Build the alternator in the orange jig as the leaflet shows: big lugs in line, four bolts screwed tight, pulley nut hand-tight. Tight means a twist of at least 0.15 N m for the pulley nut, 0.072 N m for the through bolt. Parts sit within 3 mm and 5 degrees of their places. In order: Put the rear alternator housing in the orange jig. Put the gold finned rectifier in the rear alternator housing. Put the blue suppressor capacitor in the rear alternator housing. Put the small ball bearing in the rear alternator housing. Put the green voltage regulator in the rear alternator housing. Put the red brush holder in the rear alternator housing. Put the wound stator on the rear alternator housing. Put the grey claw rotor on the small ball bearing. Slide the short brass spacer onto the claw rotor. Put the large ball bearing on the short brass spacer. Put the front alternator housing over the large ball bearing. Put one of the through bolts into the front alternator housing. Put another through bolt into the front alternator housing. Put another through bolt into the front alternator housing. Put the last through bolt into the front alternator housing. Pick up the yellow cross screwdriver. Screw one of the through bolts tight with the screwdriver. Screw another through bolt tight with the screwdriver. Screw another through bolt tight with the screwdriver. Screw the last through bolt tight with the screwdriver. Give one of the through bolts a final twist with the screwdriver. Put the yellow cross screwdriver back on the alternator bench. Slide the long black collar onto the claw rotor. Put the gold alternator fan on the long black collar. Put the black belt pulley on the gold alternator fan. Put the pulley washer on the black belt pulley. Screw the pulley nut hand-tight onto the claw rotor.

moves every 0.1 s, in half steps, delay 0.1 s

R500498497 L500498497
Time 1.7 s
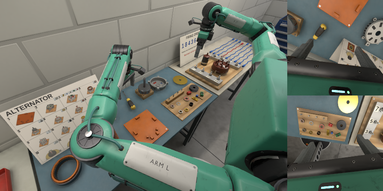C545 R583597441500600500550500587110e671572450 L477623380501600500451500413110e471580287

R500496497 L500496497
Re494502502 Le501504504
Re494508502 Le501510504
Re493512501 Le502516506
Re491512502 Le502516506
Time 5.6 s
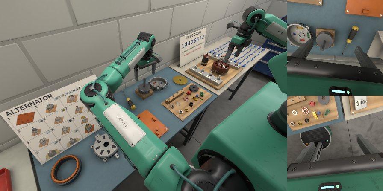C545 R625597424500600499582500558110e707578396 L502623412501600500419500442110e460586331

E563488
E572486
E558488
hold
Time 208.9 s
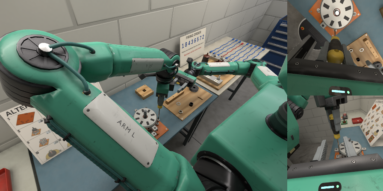C545 R538616378432505427426500568043e668614422 L521618358501600500522500597031e458532295

L499504496499614499500
L499504496499618499500e473550515
L499504496499618499500
L499504496499620499500
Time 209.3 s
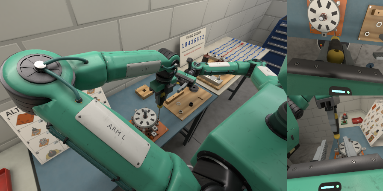C545 R537616378432505427426500568043e668614422 L521618358501600500591499541031e452543298

L499502496497620500500e481544518
L500502497497620500500
L500502494499620501500e488538517
L500502494499620501500
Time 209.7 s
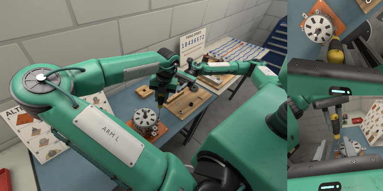C545 R538616378432505427426500568043e668614422 L521618358501600499594499465031e449550301

L499502496499620501500
L499502496497620500500e491536514
L499502496497620500500
L499502496499620501500
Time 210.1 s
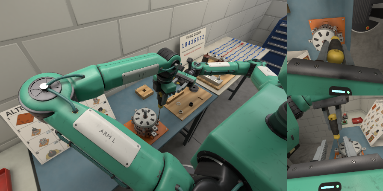C545 R537616378432505427426500568043e668614422 L521618358500600499534499406031e447558303

L497502494499620501500e494532511
L497502494499620501500
L497502494499620501500
L497502497499620501500e496532510
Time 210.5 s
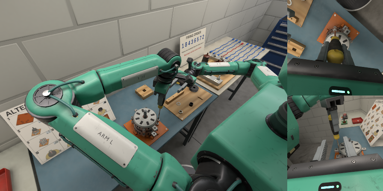C545 R538616378432505427426500568043e668614422 L521618358499600500449500414031e445564305

L497502497499620501500
L497502497500620500500
L497502497501620501500e494534506
L499500496501612501500
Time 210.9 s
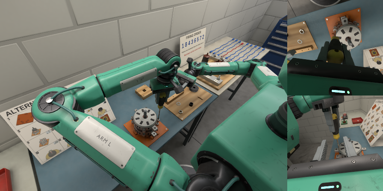C545 R537616378432505427426500568043e668614422 L521618357500600501400500495031e444573307

L499494496501568501500
L499488499501510501500
L499488499501450501500e502480496
L500494497500408500500e506468494
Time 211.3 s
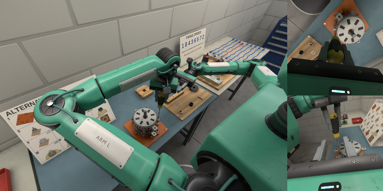C545 R537616378432505427426500568043e668614422 L520616358499600502400499508031e444573307

L502496496500388500500
L500498497500384500500
L501498499500384500500e506470494
L500498497500382500500
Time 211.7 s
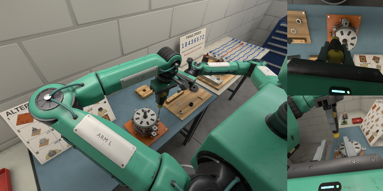C545 R537616378432505427426500568043e668614422 L520616358499600500421499439031e444568306

L500498497501382501500
L500498497501384501500e506470492
L500498497503384500500
L500498497503384500500
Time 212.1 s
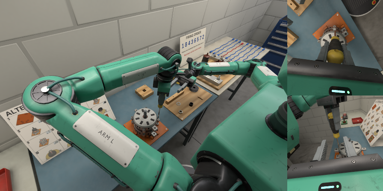C545 R537616378432505427426500568043e668614422 L521616358499600499496499400031e446561305

L500498497500382500500e509468489
L499498499500384500500
L499498499501384501500
L500498497501382501500e512464489
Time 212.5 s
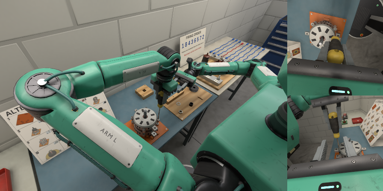C545 R537616378432505427426500568043e668614422 L520616358500600498573499432031e448554302

L500498497501382501500
L500498497501384501500e514460486
L500498497500382500500
L500496497501382499500
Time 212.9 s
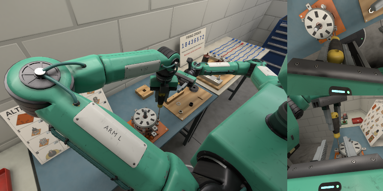C545 R537616378432505427426500568043e668614422 L520616358501600499599499512031e451546299

L500498497501382501500e522458485
L499498496501384501500
L502498496501384501500
L502498496500390500500e530454488
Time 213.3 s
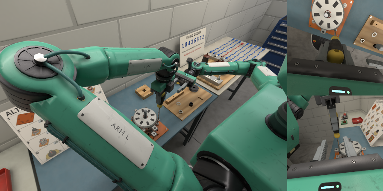C545 R537616378432505427426500568043e668614422 L521616358501600500545499589031e457534295

L500498497500432500500
L499496499500474500500
hold
hold
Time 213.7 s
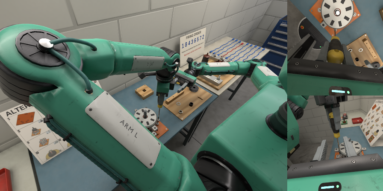C545 R538616378432505427426500568043e668614422 L521616358502600500516500599031e460530294

L502508496501502501500
L503514494501510501500
L502510496501550501500
L500506497500592500500
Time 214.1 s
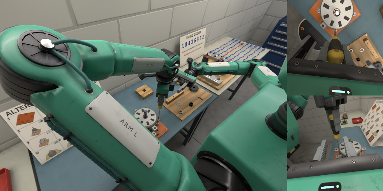C545 R538616378432505427426500568043e668614422 L521618358501600501523499597031e460530295

L499506499499612499500
L499506499499618499500e471550516
L500506497499620499500
L500506497499620499500
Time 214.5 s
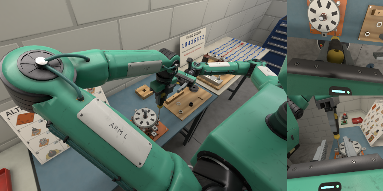C545 R537616378432505427426500568043e668614422 L521618358500600500591500540031e453541298

L499506496499620499500e477548514
L499506496499620499500
L500506494499620499500
L500506494499622499500e484544515
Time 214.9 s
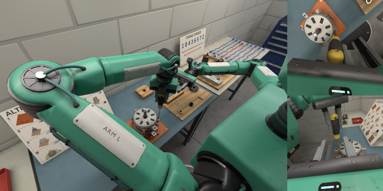C545 R538616378432505427426500568043e668614422 L521618358500600500594500465031e450548300

L499506496497620500500
L499506496497620500500
L499504496497620500500e490540513
L499504496497620500500
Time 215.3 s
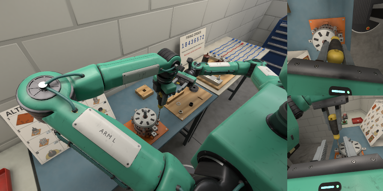C545 R538616378432505427426500568043e668614422 L521618358500600500533500406031e447556303

L499504496497620500500
L499504496497622500500e491536511
L497504494497618500500
L499504496499620501500
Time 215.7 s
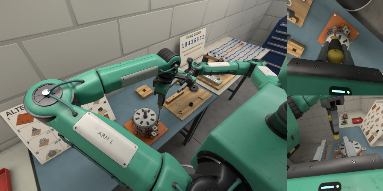C545 R538616378432505427426500568043e668614422 L521618358500600500440500420031e445565305

L499504496499620501500e494532508
L497504497499620501500
L497504497499620501500
L497504497499612501500
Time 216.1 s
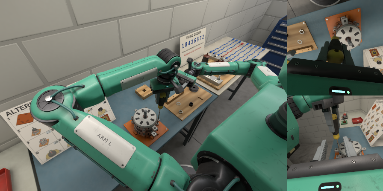C545 R538616378432505427426500568043e668614422 L521618358499600501401500484031e444570306

L497496497500566500500e499510501
L499490496500512500500
L499488496501452501500
L500494497501406501500
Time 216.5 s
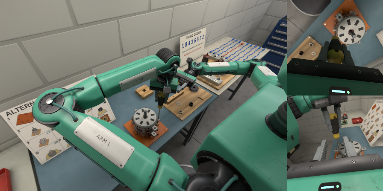C545 R537616378432505427426500568043e668614422 L520617357500600501401500517031e444572307

L500498497500388500500e504472493
L500498497500384500500
L500498497500382500500
L500498497500382500500e506470492
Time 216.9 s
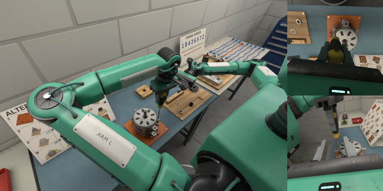C545 R537616378432505427426500568043e668614422 L521617357499600499428499431031e445565306

L500498497501384501500
L500498497501384501500
L500498497503384500500e506470489
L499498499503382500500
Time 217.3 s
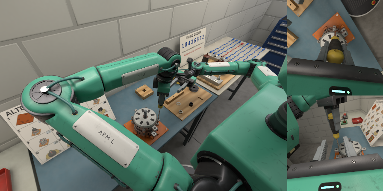C545 R537616378432505427426500568043e668614422 L521617357499600499495499400031e446560304

L500498497500382500500e510464487
L500498497500382500500
L501496499501384501500
L500498497501384501500e513464490
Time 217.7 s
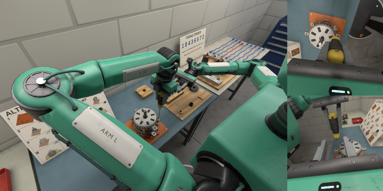C545 R537616378432505427426500568043e668614422 L521617358500600499580499440031e449551301

L500498497501382501500
L502498496501384501500e516460488
L500498497501384501500
L500498497501382501500e520458486
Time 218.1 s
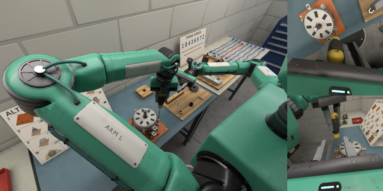C545 R537616378432505427426500568043e668614422 L521617358500600499597500523031e452542298

L500498497501382499500
L500498497501384499500e527456488
L497498497501382501500
L500498497500390503500
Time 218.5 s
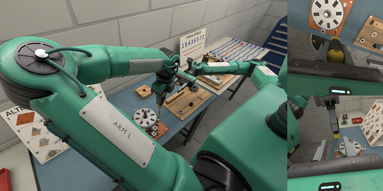C545 R537616378432505427426500568043e668614422 L521617358501600500546499589031e458532295

L500498497500430500500
L500498497500476500500
hold
hold
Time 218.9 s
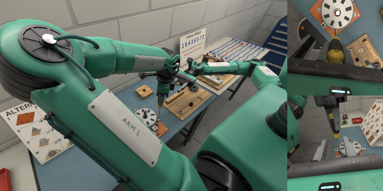C545 R537616378432505427426500568043e668614422 L521617358500600500516500599031e461529294

L500504497
L500510497500508500500
L500508497500548500500
L500504497500592500500e473540512
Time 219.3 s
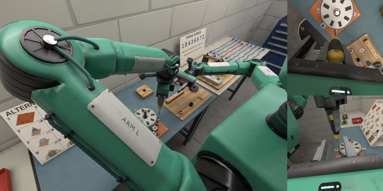C545 R538616378432505427426500568043e668614422 L521618358500600500530499595031e460531295

L499504499499614499500
L497504497499618499500
L499504496499620499500e471550514
L499504496499620499500
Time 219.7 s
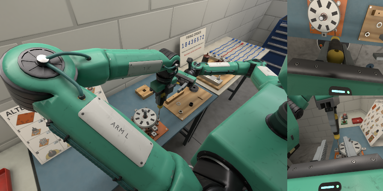C545 R537616378432505427426500568043e668614422 L521618358501600500587499550031e455538297

L499504496499618499500
L499504496499620499500e478546515
L499504496499620499500
L500504494499618501500
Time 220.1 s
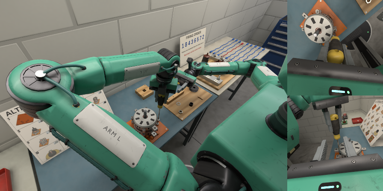C545 R537616378432505427426500568043e668614422 L521618358501600500589499455031e449549300

L499504496499618501500e488538514
L499504496497620500500
L499504496497622500500
L499504496499622501500e490538513
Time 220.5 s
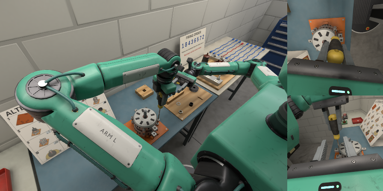C545 R538616378432505427426500568043e668614422 L521618358500600500523500403031e447557303

L499504496499620501500
L497504497499620501500e491536511
L497504497499620501500
L497504497499620501500e491534508
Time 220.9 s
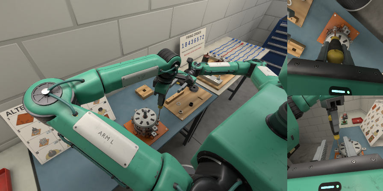C545 R538616378432505427426500568043e668614422 L521618358499600500449500414031e445562305

L497502497500620500500
L497502497500620500500
L497502497500618500500e496532507
L499502496500610500500
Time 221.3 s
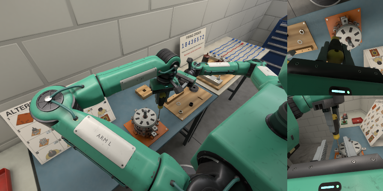C545 R537616378432505427426500568043e668614422 L521618358500600500401500484031e444570306

L500494497501568501500
L500488497501512501500
L499488499501454501500e502482496
L500494497500414500500e504472493
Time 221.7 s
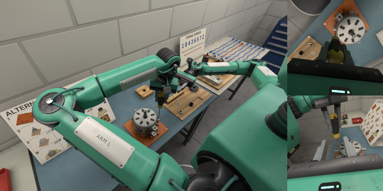C545 R537616378432505427426500568043e668614422 L520617358500600501401500516031e444572307

L500498497500396500500
L500498497500392500500
L500498497500394500500e504472493
L500498497500394500500
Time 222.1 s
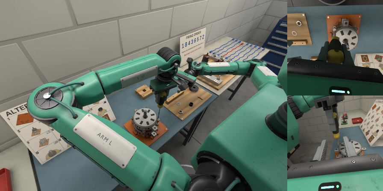C545 R537616378432505427426500568043e668614422 L520617358499600500417499444031e445566306

L500498497501392501500
L500498497501392501500e506472492
L500498497501392501500
L500498497503392500500e507468487
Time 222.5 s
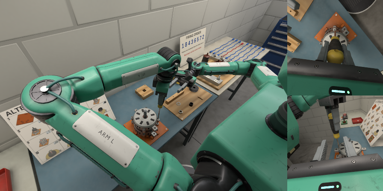C545 R537616378432505427426500568043e668614422 L520617358499600499482499402031e446560304

L500498497503392500500
L500498497500392500500
L500498497500392500500e510468490
L500498497501392501500
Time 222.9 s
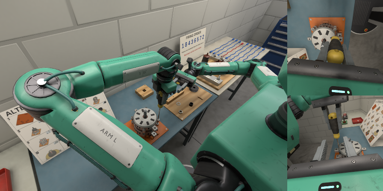C545 R537616378432505427426500568043e668614422 L521617358500600499559499419031e448553302

L502498496501392501500
L502498496500400500500e513468490
L500498497500436500500
L499498499501476501500
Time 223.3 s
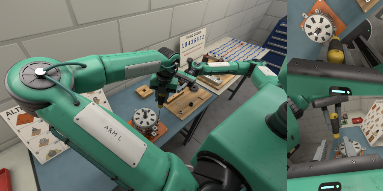C545 R537616378432505427426500568043e668614422 L521617358501600499598499480031e451546300

hold
hold
L500506497
L500512497501508499500
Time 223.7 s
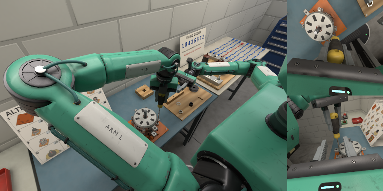C545 R537616378432505427426500568043e668614422 L521617358500600499599500484031e451544299

L500508497501544499500
L499504496500582500500
L499504496499600499500e486536511
L499504496499606499500
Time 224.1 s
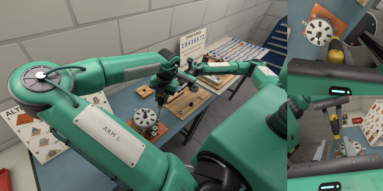C545 R538616378432505427426500568043e668614422 L521618358500600500585500447031e449548300

L500504497499606499500
L500504497497604500500e490536513
L499504496497606500500
L500504494499608499500
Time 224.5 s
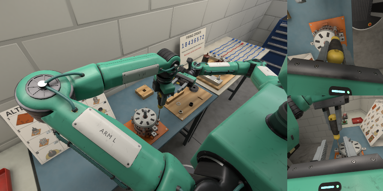C545 R537616378432505427426500568043e668614422 L521618358500600500524500403031e447555302

L499504496499606499500e493530510
L499504496497604500500
L499504496497604500500
L499504496499598501500
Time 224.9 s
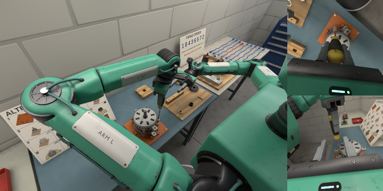C545 R538616378432505427426500568043e668614422 L521618358500600500449500414031e446561304

L499504496499564501500
L497504494499524501500
hold
hold
